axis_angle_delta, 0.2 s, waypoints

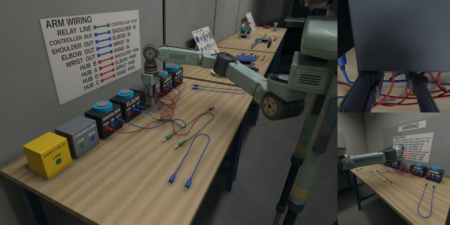R 822 -51 58, 0 0 -100, 2 -100 0, 30. Base. Camera 238 873 547, 41 -79 -46, -88 -47 0

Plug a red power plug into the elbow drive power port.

position: 0.0 0.0 0.0
base: 0.0 0.0 0.0
